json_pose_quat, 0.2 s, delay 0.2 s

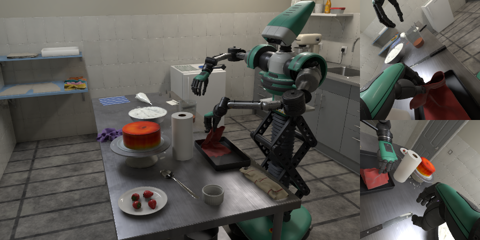R 420 -229 1094, 14 10 -99, 81 56 17, 32, tips 15 23 124, 21 70 126, 4 71 125, -12 71 122, -28 73 109. L 449 23 957, 0 -14 -99, -4 99 -14, 0, tips 16 -43 126, 22 -55 126, 4 -50 127, -13 -47 122, -27 -49 110. Base. Camera 1142 1490 1594, -30 -89 -34, -95 33 -1
{"right": {"position": [0.420, -0.229, 1.094], "rotation": [0.040, 0.465, 0.881, 0.076], "gripper": 0.032, "thumb": [0.015, 0.023, 0.124], "index": [0.021, 0.070, 0.126], "middle": [0.004, 0.071, 0.125], "ring": [-0.012, 0.071, 0.122], "little": [-0.028, 0.073, 0.109]}, "left": {"position": [0.449, 0.023, 0.957], "rotation": [0.001, 0.020, -0.997, 0.072], "gripper": 0.000, "thumb": [0.016, -0.043, 0.126], "index": [0.022, -0.055, 0.126], "middle": [0.004, -0.050, 0.127], "ring": [-0.013, -0.047, 0.122], "little": [-0.027, -0.049, 0.110]}, "base": [0.000, 0.000, 0.000]}

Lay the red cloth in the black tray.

{"right": {"gripper": 0.033, "index": [0.021, 0.071, 0.126], "middle": [0.004, 0.070, 0.126], "ring": [-0.013, 0.070, 0.122], "little": [-0.027, 0.073, 0.109]}, "left": {"position": [0.448, 0.040, 0.951], "rotation": [0.000, 0.028, -0.995, 0.096], "thumb": [0.017, -0.069, 0.115], "index": [0.020, -0.040, 0.120], "middle": [0.005, -0.041, 0.123]}}
